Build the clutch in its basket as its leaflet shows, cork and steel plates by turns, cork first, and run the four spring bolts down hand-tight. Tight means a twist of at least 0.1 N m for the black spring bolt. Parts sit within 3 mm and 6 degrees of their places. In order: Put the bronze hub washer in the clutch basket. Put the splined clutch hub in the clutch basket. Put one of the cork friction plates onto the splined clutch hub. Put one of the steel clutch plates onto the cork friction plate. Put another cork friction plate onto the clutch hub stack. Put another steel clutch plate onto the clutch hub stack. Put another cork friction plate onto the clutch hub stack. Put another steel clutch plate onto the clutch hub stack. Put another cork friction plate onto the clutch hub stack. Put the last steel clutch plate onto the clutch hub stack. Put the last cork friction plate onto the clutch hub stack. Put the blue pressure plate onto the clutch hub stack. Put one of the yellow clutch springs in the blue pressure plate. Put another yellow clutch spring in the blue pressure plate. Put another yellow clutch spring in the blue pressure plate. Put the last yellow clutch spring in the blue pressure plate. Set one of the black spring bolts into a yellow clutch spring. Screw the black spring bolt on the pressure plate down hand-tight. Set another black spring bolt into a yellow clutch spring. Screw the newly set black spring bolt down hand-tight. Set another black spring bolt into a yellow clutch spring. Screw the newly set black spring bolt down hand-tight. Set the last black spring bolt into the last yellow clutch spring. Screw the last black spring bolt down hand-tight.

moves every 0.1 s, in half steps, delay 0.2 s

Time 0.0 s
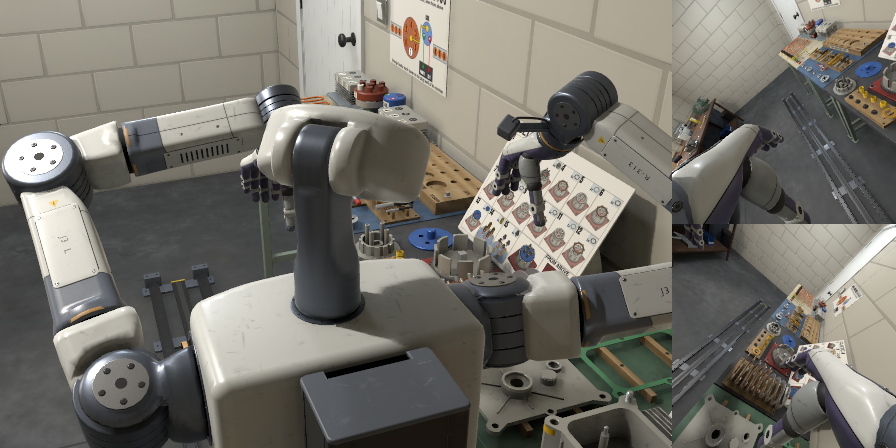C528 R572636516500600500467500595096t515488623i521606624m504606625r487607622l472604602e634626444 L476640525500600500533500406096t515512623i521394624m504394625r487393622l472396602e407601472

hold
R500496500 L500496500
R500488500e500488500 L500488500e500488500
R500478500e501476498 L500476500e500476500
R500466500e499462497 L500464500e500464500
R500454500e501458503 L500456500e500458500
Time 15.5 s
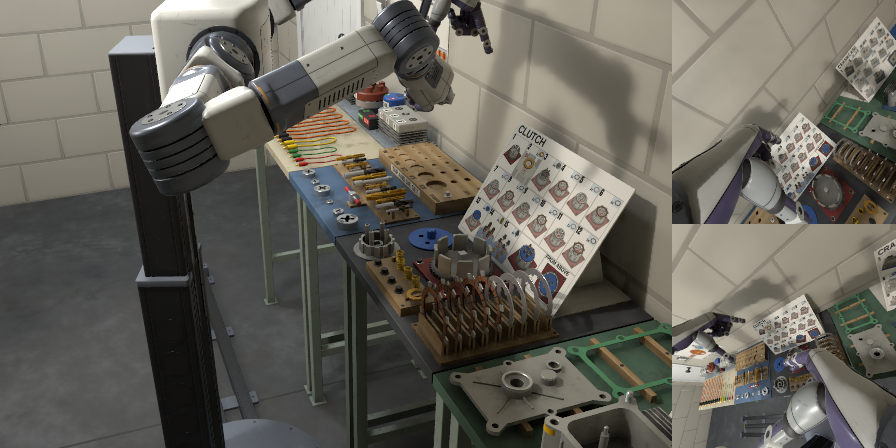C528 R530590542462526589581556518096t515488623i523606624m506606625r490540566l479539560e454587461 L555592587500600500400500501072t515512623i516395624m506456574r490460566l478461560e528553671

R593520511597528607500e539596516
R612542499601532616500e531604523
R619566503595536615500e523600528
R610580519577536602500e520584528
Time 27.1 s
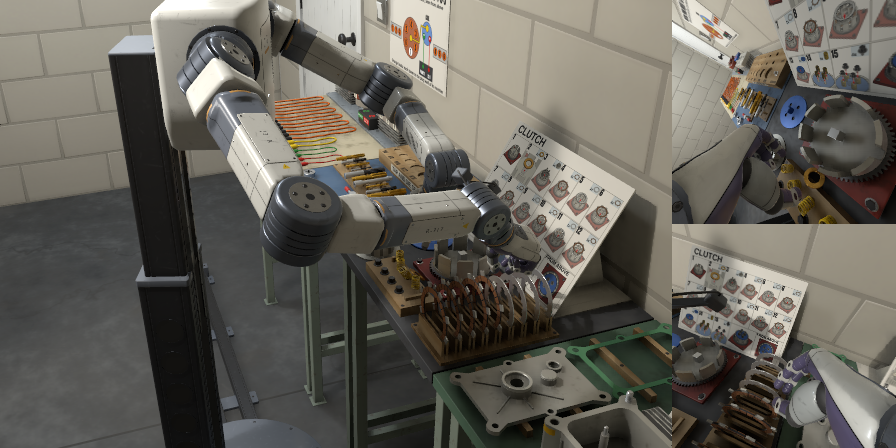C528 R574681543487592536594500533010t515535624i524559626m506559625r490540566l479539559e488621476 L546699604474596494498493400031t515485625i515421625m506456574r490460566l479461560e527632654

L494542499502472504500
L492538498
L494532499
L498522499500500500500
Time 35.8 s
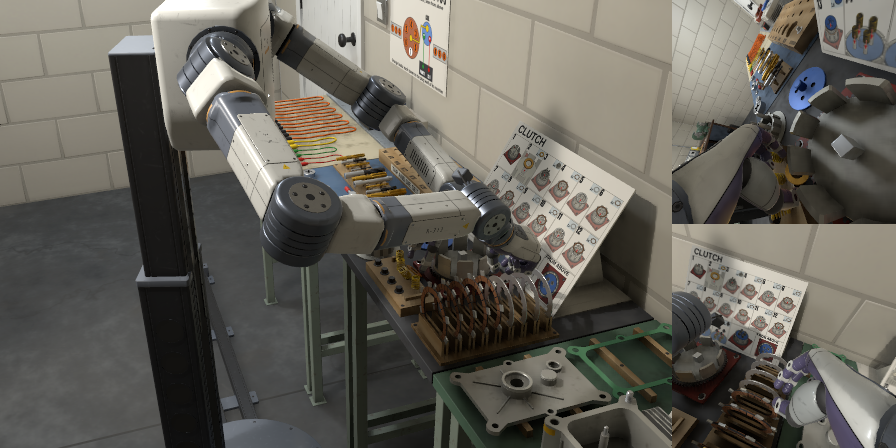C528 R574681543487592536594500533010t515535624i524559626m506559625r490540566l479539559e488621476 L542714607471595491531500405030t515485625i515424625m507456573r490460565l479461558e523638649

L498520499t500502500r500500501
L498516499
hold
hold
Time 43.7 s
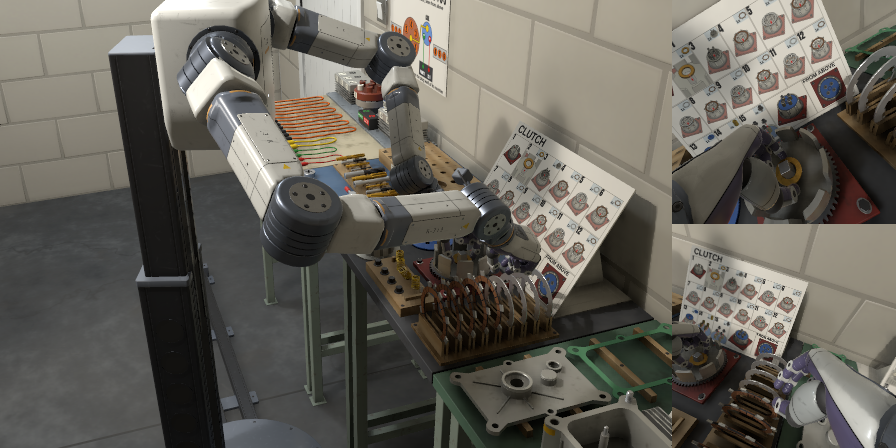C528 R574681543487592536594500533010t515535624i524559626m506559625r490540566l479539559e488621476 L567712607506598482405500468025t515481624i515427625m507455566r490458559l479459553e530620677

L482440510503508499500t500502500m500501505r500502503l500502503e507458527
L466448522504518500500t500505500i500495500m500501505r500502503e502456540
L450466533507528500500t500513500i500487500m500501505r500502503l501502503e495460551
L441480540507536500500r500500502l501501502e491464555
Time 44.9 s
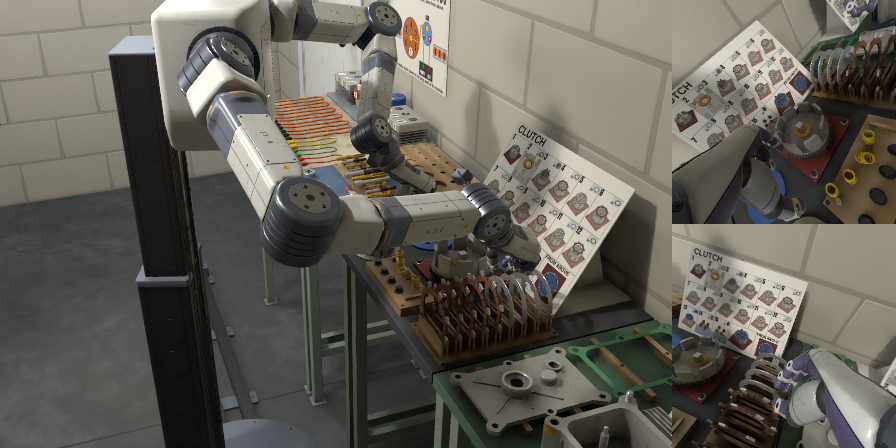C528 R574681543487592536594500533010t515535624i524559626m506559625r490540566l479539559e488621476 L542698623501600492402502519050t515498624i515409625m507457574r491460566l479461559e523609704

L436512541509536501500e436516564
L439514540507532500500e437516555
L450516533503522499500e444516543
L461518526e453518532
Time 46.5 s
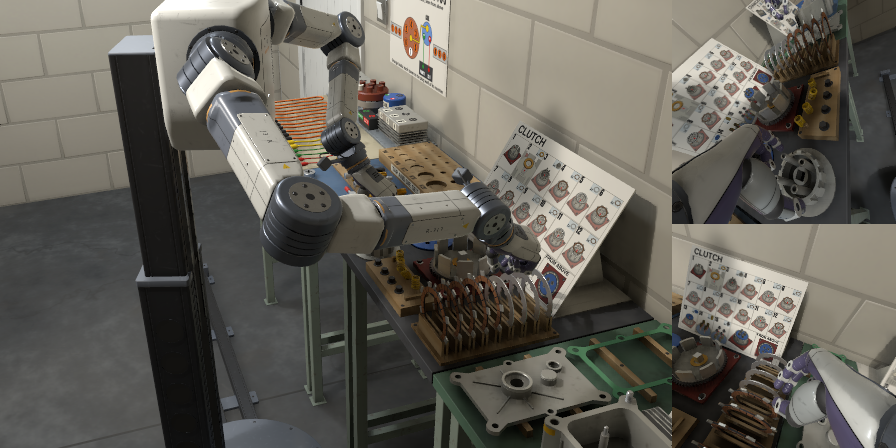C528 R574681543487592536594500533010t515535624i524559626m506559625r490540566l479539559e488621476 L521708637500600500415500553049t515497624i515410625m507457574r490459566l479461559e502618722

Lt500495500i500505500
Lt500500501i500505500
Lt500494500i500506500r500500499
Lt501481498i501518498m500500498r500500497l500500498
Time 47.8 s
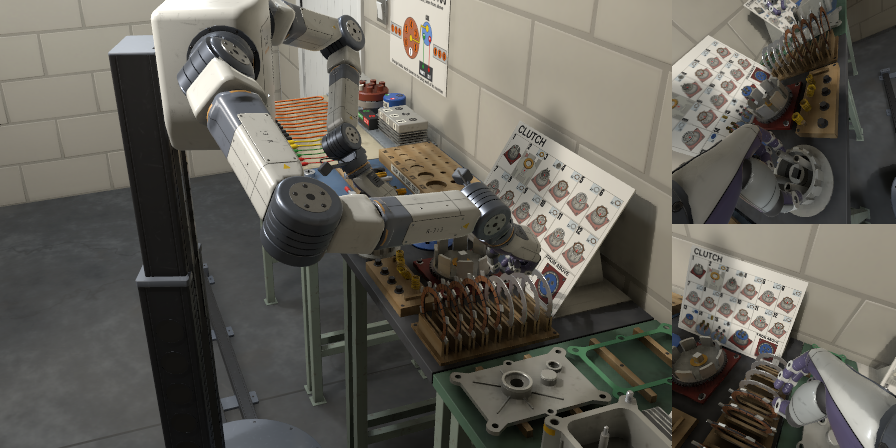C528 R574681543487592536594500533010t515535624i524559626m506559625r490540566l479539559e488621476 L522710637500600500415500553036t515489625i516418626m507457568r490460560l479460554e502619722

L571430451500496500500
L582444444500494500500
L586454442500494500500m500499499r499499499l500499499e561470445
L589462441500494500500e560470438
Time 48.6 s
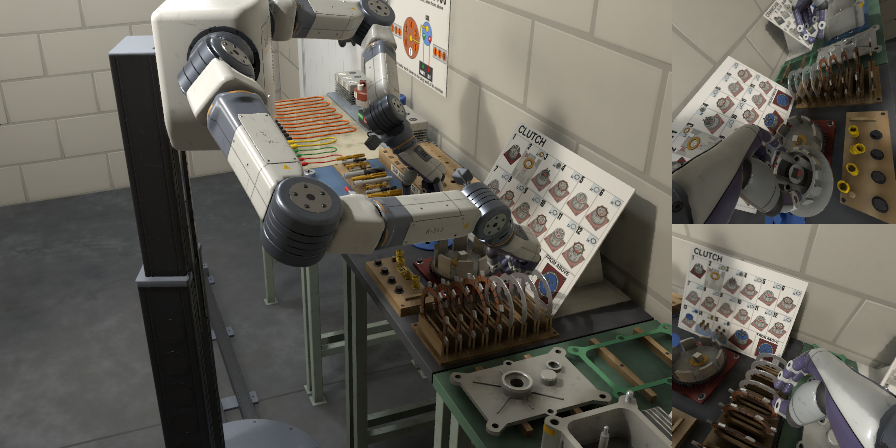C528 R574681543487592536594500533010t515535624i524559626m506559625r490540566l479539559e488621476 L549688619500600500412500547037t515489625i516418626m507456563r490458556l478459551e521606707

L564522459e525514443
L538526476e513518463
L515516490e505510484
Lt504467493m500499499r500499499
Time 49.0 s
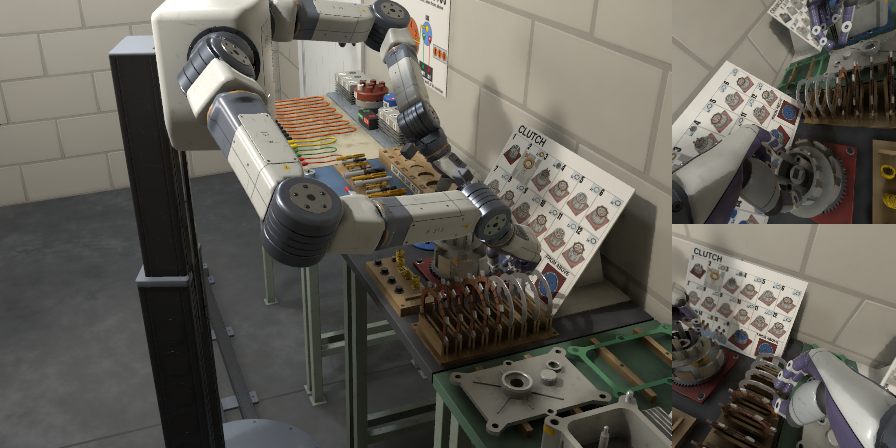C528 R575681543487592536594500533010t515535624i524559626m506559625r490540566l479539559e488621476 L565689607499600501410499544037t515489625i516418626m507456563r490458556l478459551e529606693

hold
hold
L500500500499496497500
L502504501498496496500
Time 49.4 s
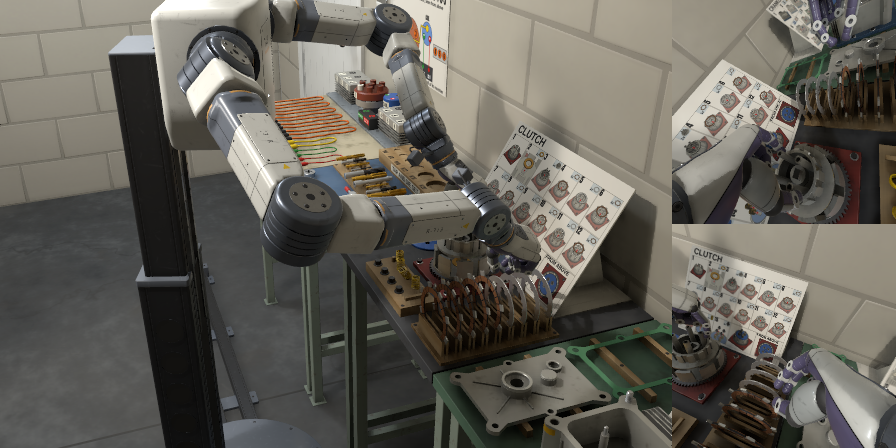C528 R574681543487592536594500533010t515535624i524559626m506559625r490540566l479539559e488621476 L567691606499600500410499544037t515489625i516418626m507455562r490457556l478459551e530607691

L499510502498496496500
L499516502
L499522502
L500526500500498500500
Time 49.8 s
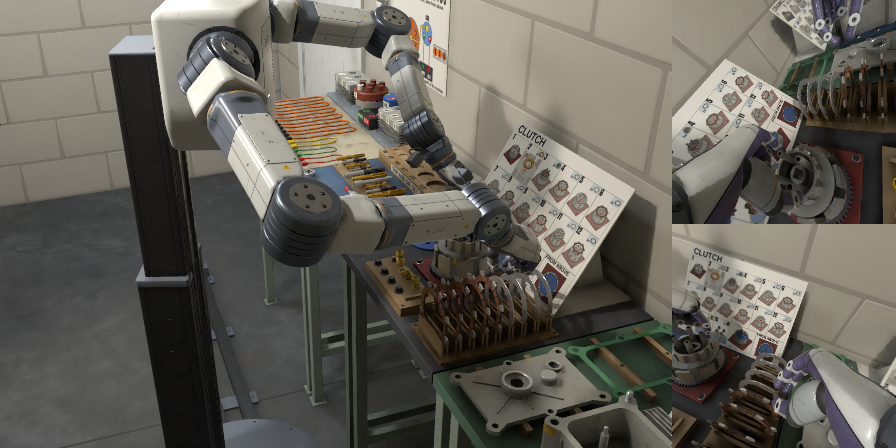C528 R574681543487592536594500533010t515535624i524559626m506559625r490540566l479539559e488621476 L567692606501600499409502542037t516489625i516418626m507455562r490457556l478459551e529609692

L500528500
L498528499
L500524500
L498520499e500510493
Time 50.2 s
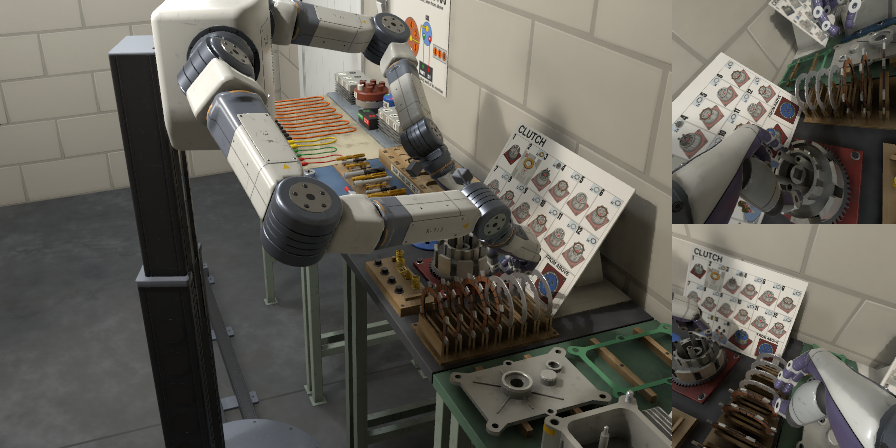C528 R574681543487592536594500533010t515535624i524559626m506559625r490540566l479539559e488621476 L567697606502600499409502541037t516489625i516418626m507455562r490457556l478459551e528613691

L500510500e501504494
Le501500498
hold
hold
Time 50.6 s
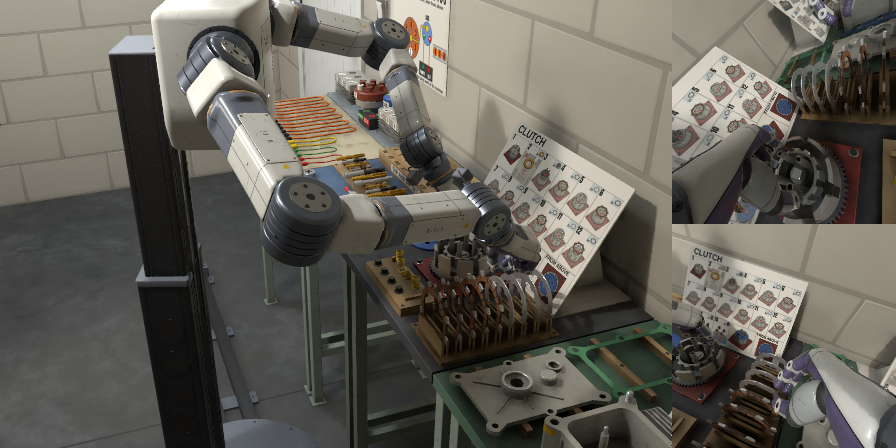C528 R574681543487592536594500533010t515535624i524559626m506559625r490540566l479539559e488621476 L567701606502600499409502541037t516489625i516418626m507455562r490457556l478459551e528615690

R498518508 L500500500500502500500t503475496i501525496
R496536514 Lt501491499i500509499
R493552519 Lt500501500i500499500
R493552519 L500498500t500503500i501497500
R493546516 L500492500500498500500t500505500i501495500
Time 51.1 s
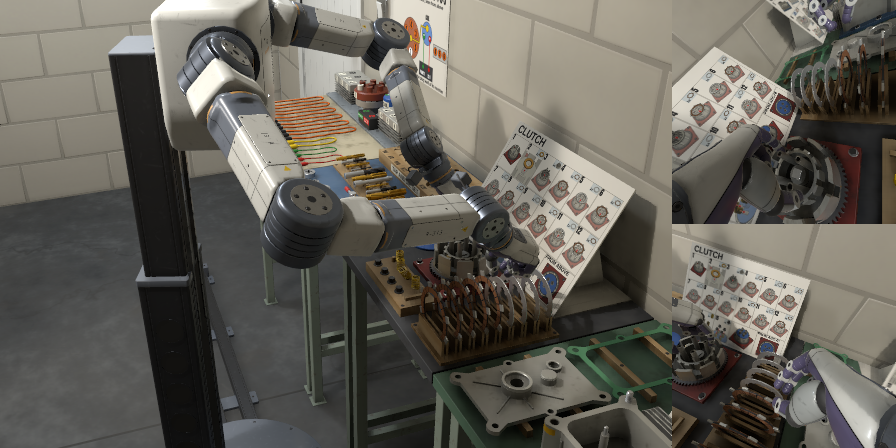C528 R574684544487592536594500533010t515535624i524559626m506559625r490540566l479539559e488623477 L567701606502600499409502542038t516489625i515418626m507455562r490457556l478459551e528615690

R494534515t500504501i500494500m500495500 L501482503t499510500i500490500m500501505r500502504l500501502
R497522510 L500462512t499508500i499493500m500502507r500501504l501502505
R500514504t500505500i500494500m500495500 L501444526t499504500i499497500m500501508r500502507l500501504e497460533
R499506502t500506500i500495500m500495500 L499438553500502500500t499499500i499501500m500500506e487446557
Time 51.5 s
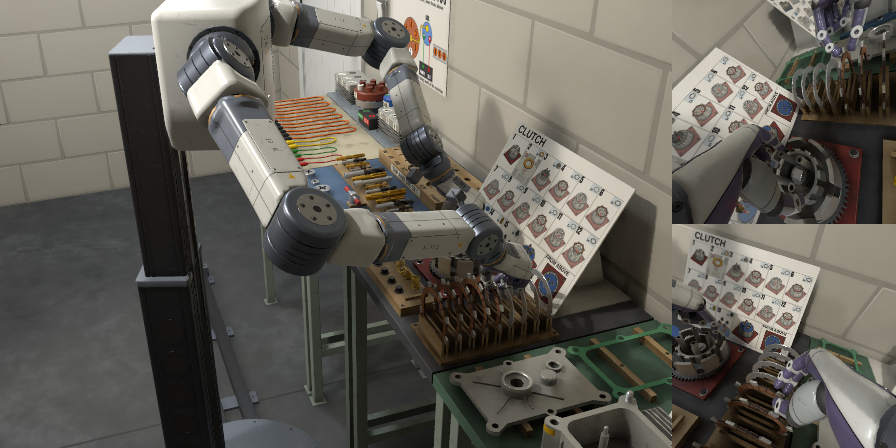C528 R573693548487592536594500533008t515535624i524558626m506558626r490540566l479539559e489627479 L567700607501600499409502541047t516495625i516411626m507455563r490458557l478459551e528614690

Rt501506498i499497499m500498499 L501442580500506500500t500498500m500500505r500500503l500500502e474440575
Rt501511496i498494497m500496497r500500497l500501498 L501446596500516500500r500500502e462436584
Rt502516494i497492496m499494496l501500497 L500446602501524503500r500500502e454424585
Rt502516494i499495497m499495497r500500497l501501497 L501450600501528503500r500500502l501500502e452418576
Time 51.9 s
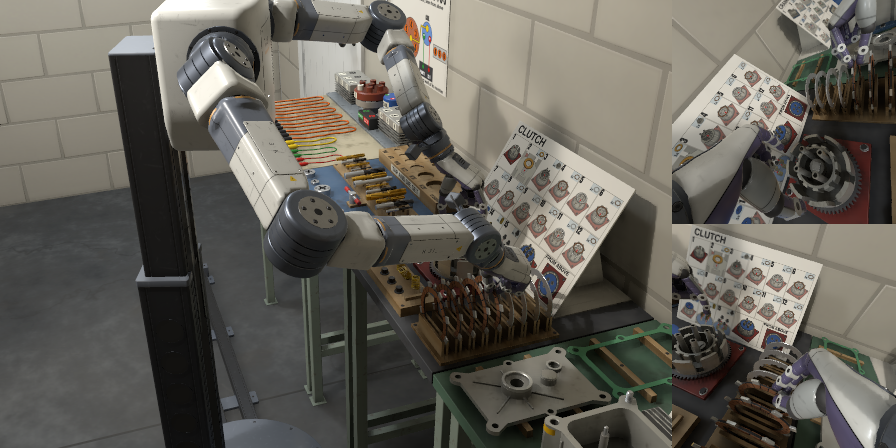C528 R573694548487592537594500533000t515538625i525554627m506554626r490540566l479539559e489628480 L568689616502600499410502543051t515498625i515408626m507456572r490459563l478460556e526605700

Ri499496497r500500497l501501498e498506499 L502452599501528503500r500500502e449422565
Rm500497498r500500497l501500498 L503458585502526501500e452440553
Ri499494496l500500498 L502466567502520501500l500500501e456468543
Rt502514495m500495498r500500497l500500498 L502482540502512501500l500501501e474486524
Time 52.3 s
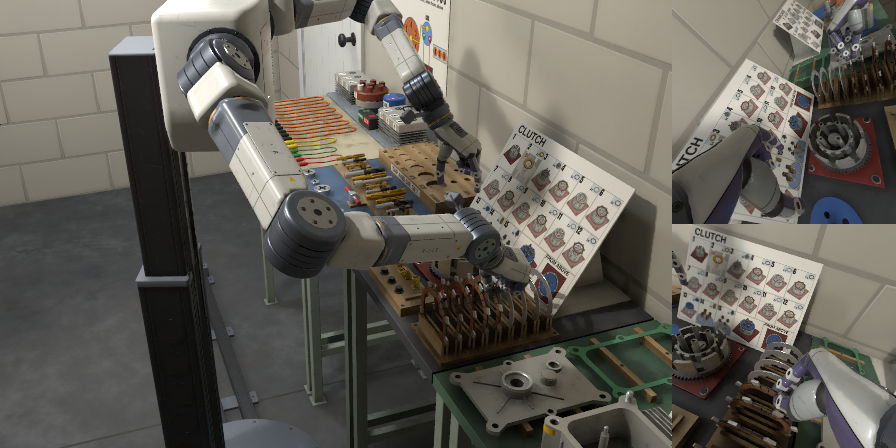C528 R572695548487592536594500533000t515539625i524552626m506553624r490540562l479540556e489628480 L568679636501600499418501558050t515498625i515408626m507457574r490459565l479460558e516591716

Le490496508
R503498499r500501497l500501498
hold
hold
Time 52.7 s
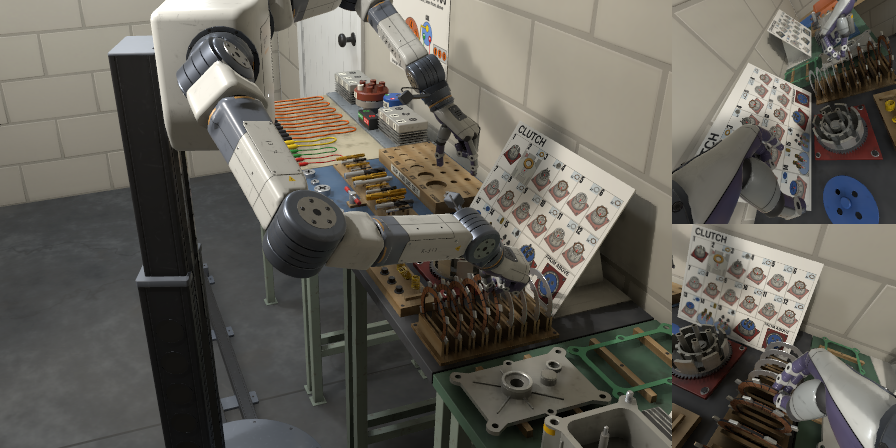C528 R572694548487592536594500533000t515540624i525553625m506554625r490540559l479540554e489628480 L568674645501600500424501565050t515498625i515408626m507457574r490459566l478461559e510586722

Rr500501499l500501499
R499494502
R500478500
R499456502i497492497r499501499l500500499
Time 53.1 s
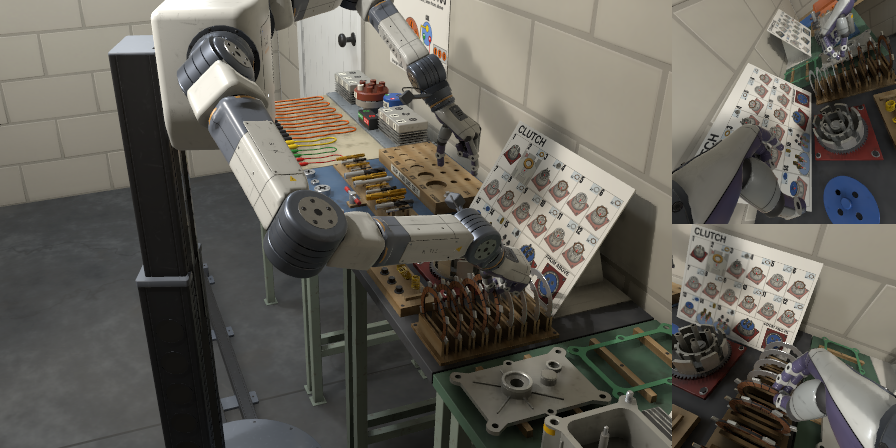C528 R573695548487592536594500533000t515540624i525553625m506554625r490541557l478541552e489628480 L568674645500600500424500565050t515498625i515408626m507457574r490459566l478461559e510586721

R497434512
R489422531
R478420561500500496500
R469426584500502488500
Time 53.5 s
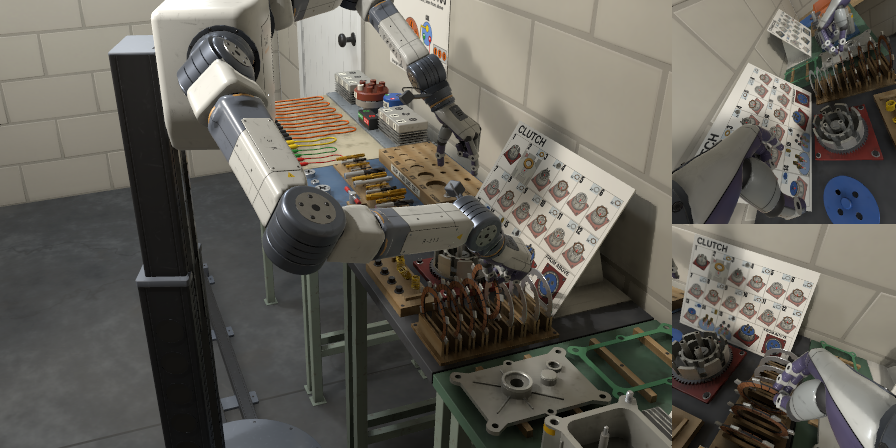C528 R572687549487592536594500533000t515540624i524554625m506554625r490542556l478542551e489625478 L568674645500600500424500565050t515498625i515408626m507457574r490459566l478461559e510586721

R465440593500506472500
R465454591502508457500
R463464590504510446500
R466470584504510442500
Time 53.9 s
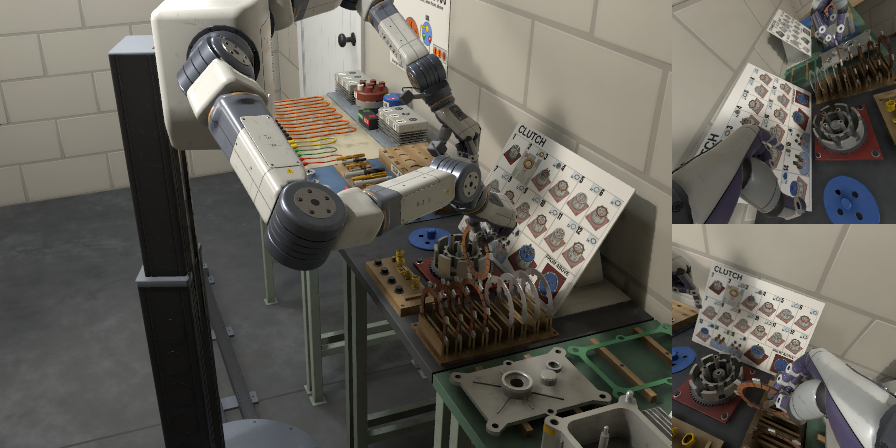C528 R568673563496593536595492531000t515540624i523554625m506554625r490542556l478542551e489624478 L568674645500600500424500565050t515498625i515408626m507457574r490459566l478461559e510586721

R471482580505510440500
R474492580505512440500
R474504575505512440500
R477514570504512442500e383628621
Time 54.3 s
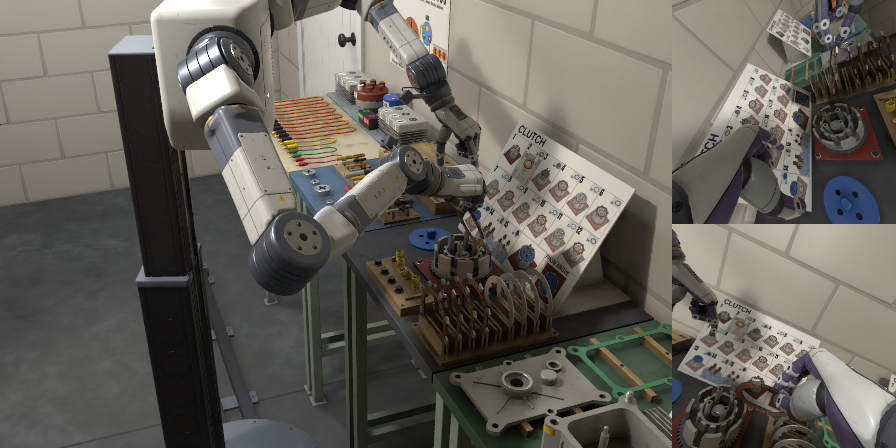C528 R562667580533587537587457525000t515540624i523553625m506554625r490542556l478542551e482641485 L568674645500600500424500565050t515498625i515408626m507457574r490459566l478461559e510586721

R481522552504510451500e376606622
R486526536502508462500e384578617
R489524526501508468500e393554613
R492526525500506472500e393542629
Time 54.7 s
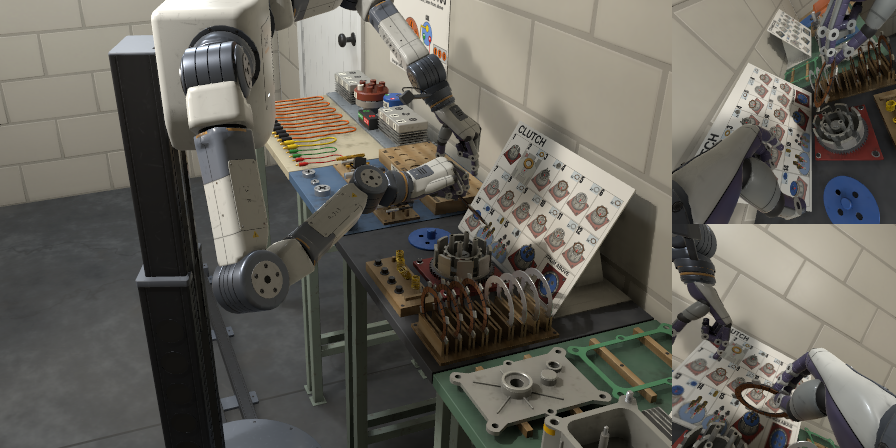C528 R559667594565567537566427516000t515540624i523553625m506554625r490542556l478542551e462664506 L568674645500600500424500565050t515498625i515408626m507457574r490459566l478461559e510586722

R494538522499506478500e441522579
R493540516499506478500e506500501
R494534515501504475500e545490459
R494530510502504473500e550492467
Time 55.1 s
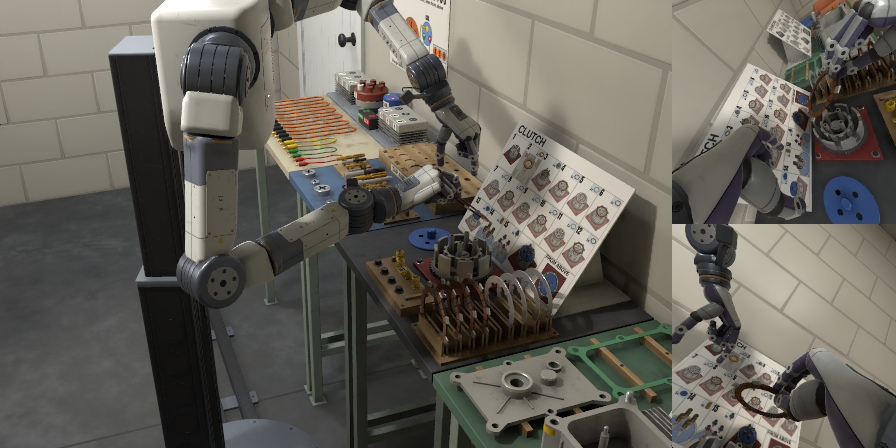C528 R558672598578553534552416513000t515540624i523553625m506554625r490542556l478542551e444673527 L568674645501600500424500565050t515498625i515408626m507457574r490459566l478461559e510586721

R495534513503504476500
R495546513502502480500
R495556513501500487500
R496544507500500493500
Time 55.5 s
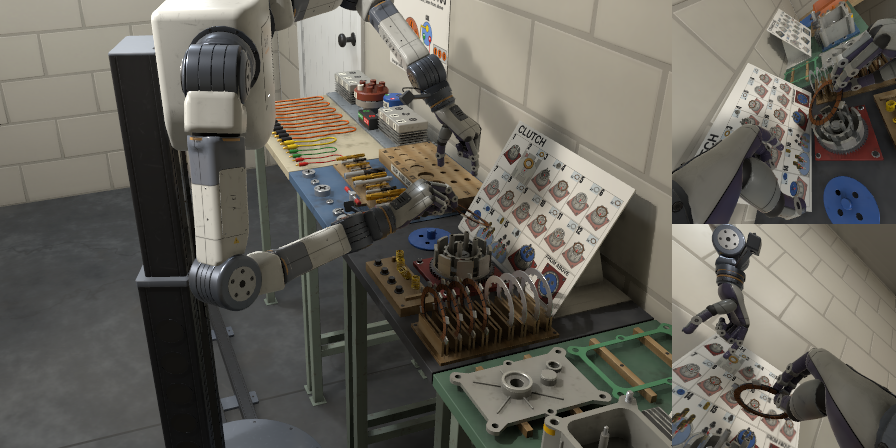C528 R557679601586540531538408512000t515540624i523553625m506554625r490542556l478542551e452671521 L568674645500600500424500565050t515498625i515408626m507457574r490459566l478461559e510586721

hold
hold
hold
hold
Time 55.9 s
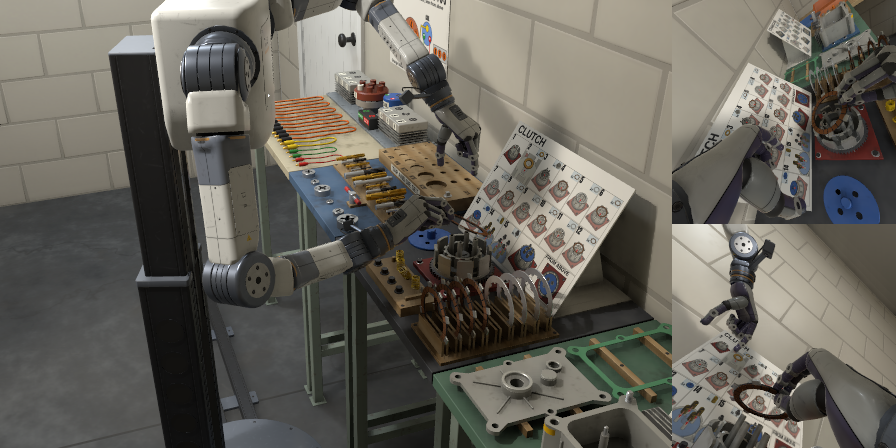C528 R556686603589534531532406511000t515540624i523553625m506554625r490542556l478542551e457671521 L568674645500600500424500565050t515498625i515408626m507457574r490459566l478461559e510586721

R497514501499506502500t501513495i499493497m500493496r500501500
R496526500499512502500
R495538501500512500500
R494540499499510502500
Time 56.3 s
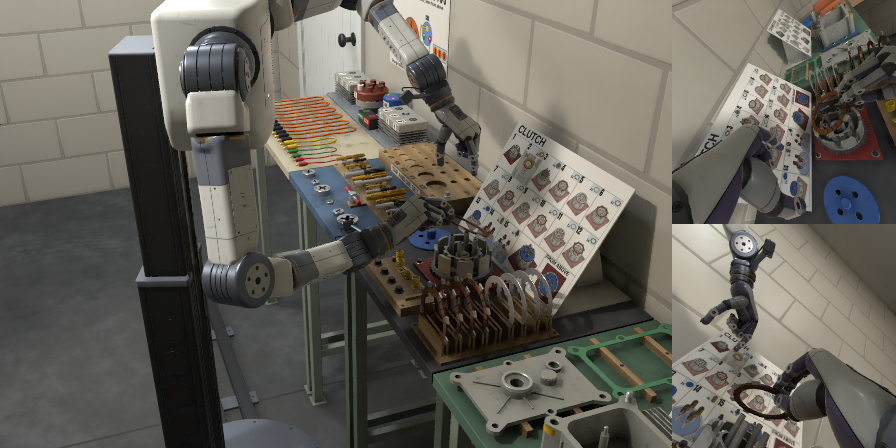C528 R556687602589534530532406511000t515540624i524553625m506554625r490542556l478542551e457672522 L568674645500600500424500565050t515498625i515408626m507457574r490459566l478461559e510586721

R491540499498506508500
R488538497495504513500
R488536497494502518500
R489536496493500519500e472502504
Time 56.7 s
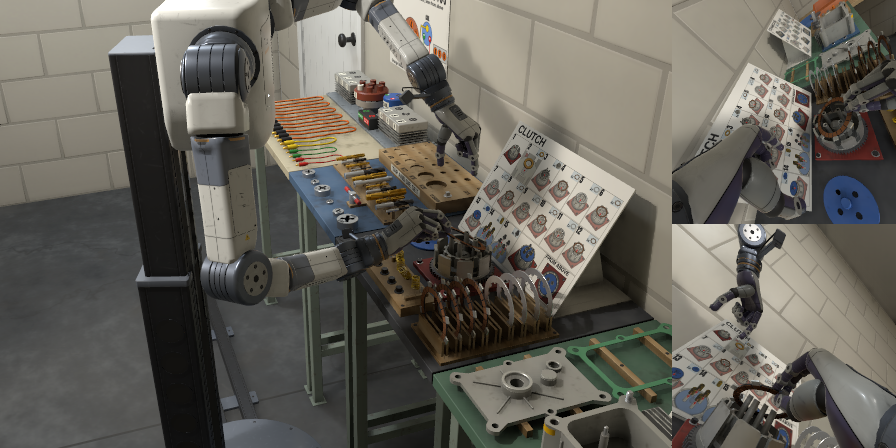C528 R555695602590536523535407509000t515540624i524553625m507554625r490543556l478542551e455673526 L568674645500600500424500565050t515498625i515408626m507457574r490459566l478461559e510586721

R493534496493500519500
R494532499494500518500t501510496i499495498m499496498
R497520498496500511500t500504499i500499500m500499500
R498512499t500501499i500501500m500501500
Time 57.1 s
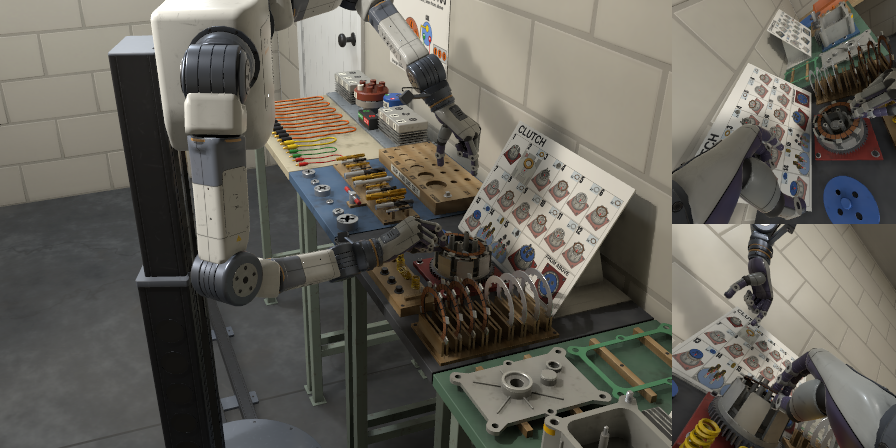C528 R552702601585548521546412513000t515538624i524553625m507553624r490543556l478542551e451673528 L568674645501600500424500565050t515498625i515408626m507457574r490459566l478461559e510586721

Rt500499500i500503500m500503500
R500504500t500499500i500504500m500504500
R495502497499500502500t500499500
R489500496t500499499
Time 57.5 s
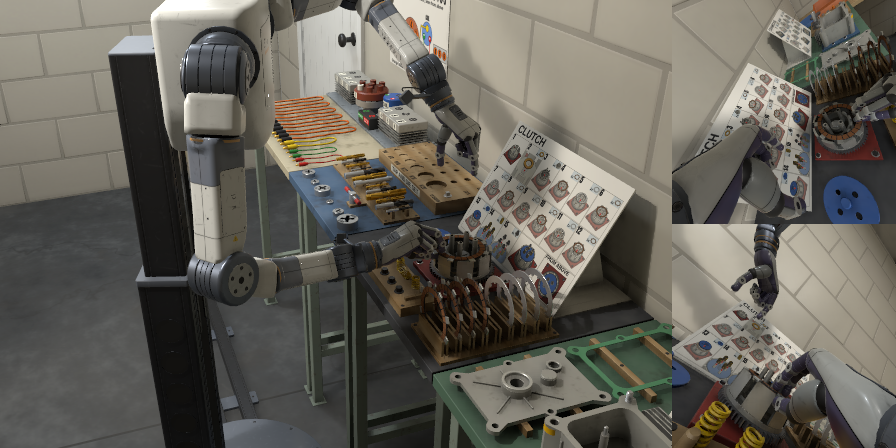C528 R552705601583552520550415514005t515535625i524555625m507555624r490543556l478542551e449673528 L568674645501600500424500565050t515498625i515408626m507457574r490459566l478461559e510586721

R477496491
R474492489
R479486492r500499502l501499502
R495482497r500497504l500499503
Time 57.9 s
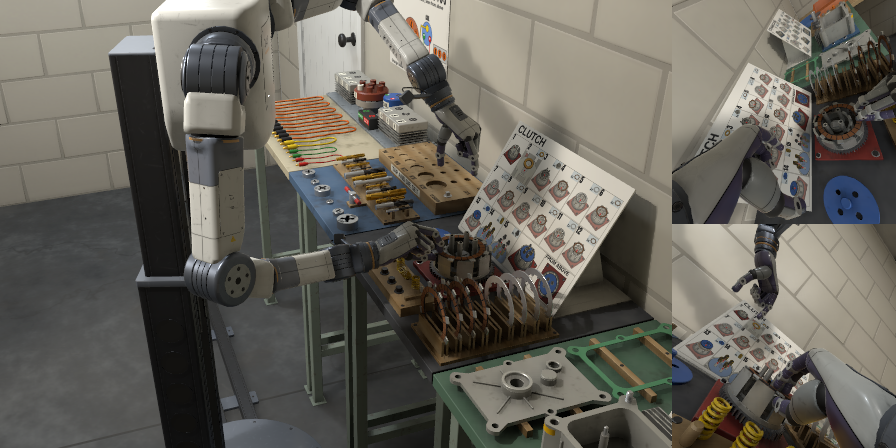C528 R550705600582553520551415515009t515535624i525558625m507558625r490543556l478542551e447673527 L568674645500600500424500565050t515498625i515408626m507457574r490459566l478461559e510586722

R511486504i499501500r500498506l501497504
R523494509m500501501r500499504l501499505
R521498508
R514498504r500500502l500500503
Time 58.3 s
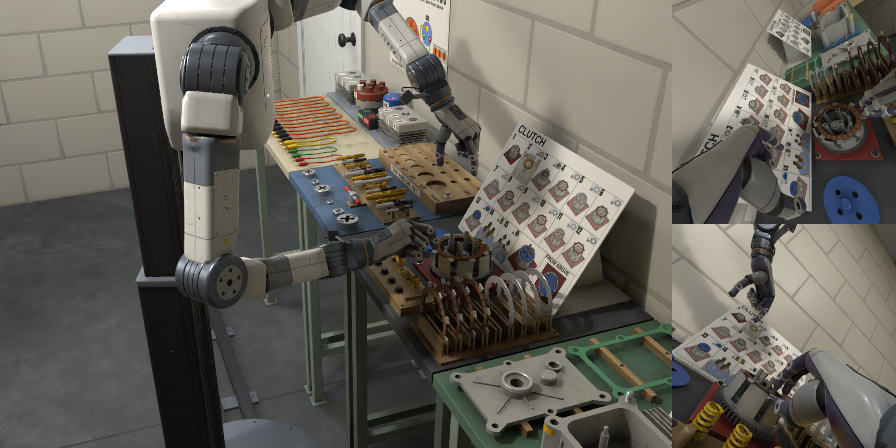C528 R548702599583553520551415515009t515534624i524558625m507558625r490540560l478540554e445673525 L568674645501600500424500565050t515498625i515408626m507457574r490459566l478461559e510586721

R506500501r500500502
R502500501r500500502l500500502
Rr500500502
Rt500500501r500500502
